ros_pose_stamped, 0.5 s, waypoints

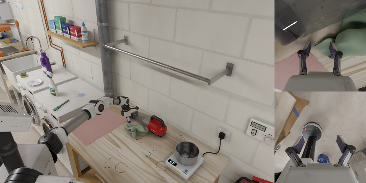R 564 -247 332, 0 0 -100, 0 -100 0, 96. L 468 810 16, 16 -4 -99, 22 -97 7, 58. Camera 551 -549 1100, -1 87 -50, 100 0 -1
right_pose: {position: {x: 0.5635, y: -0.2469, z: 0.3325}, orientation: {x: 1.000, y: 0.000, z: -0.001, w: 0.000}}
right_gripper: {position: 0.0960}
left_pose: {position: {x: 0.4675, y: 0.8095, z: 0.0161}, orientation: {x: 0.990, y: 0.116, z: 0.075, w: 0.027}}
left_gripper: {position: 0.0585}

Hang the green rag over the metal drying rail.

right_pose: {position: {x: 0.5637, y: -0.2474, z: 0.3323}, orientation: {x: 1.000, y: 0.000, z: -0.001, w: 0.000}}
left_pose: {position: {x: 0.4669, y: 0.8085, z: 0.0157}, orientation: {x: 0.990, y: 0.115, z: 0.078, w: 0.028}}
left_gripper: {position: 0.0298}
